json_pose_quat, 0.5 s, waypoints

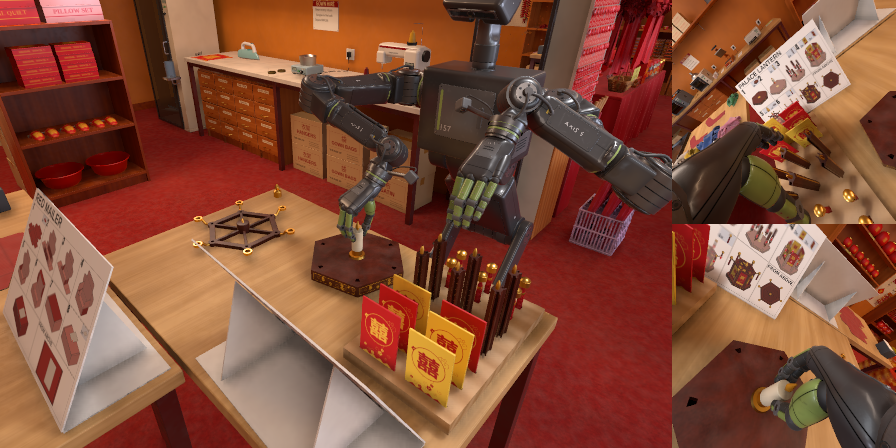R 470 -55 71, 1 0 -100, 96 -29 1, 19, tips 15 29 124, 24 63 126, 7 62 125, -10 43 56, -22 42 50. L 459 219 239, 0 0 -100, -100 0 0, 96, tips 15 12 123, 21 -106 124, 4 -106 125, -13 -107 122, -28 -104 102. Base. Camera 1169 531 626, -63 -59 -50, -68 73 0
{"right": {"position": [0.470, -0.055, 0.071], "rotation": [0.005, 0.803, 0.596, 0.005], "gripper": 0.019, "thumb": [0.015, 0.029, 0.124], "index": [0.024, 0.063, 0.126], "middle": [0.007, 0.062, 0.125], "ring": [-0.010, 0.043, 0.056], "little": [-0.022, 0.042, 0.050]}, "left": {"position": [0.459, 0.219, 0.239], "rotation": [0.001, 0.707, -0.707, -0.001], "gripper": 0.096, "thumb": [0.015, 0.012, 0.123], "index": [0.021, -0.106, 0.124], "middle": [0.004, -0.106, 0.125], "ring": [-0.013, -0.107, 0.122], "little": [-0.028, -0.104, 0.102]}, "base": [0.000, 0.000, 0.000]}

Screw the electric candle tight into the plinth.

{"right": {"position": [0.470, -0.054, 0.071], "rotation": [0.003, 0.895, 0.447, 0.002], "gripper": 0.004, "thumb": [0.022, 0.065, 0.107], "index": [0.021, 0.042, 0.118], "middle": [0.005, 0.046, 0.117], "ring": [-0.010, 0.044, 0.055]}}
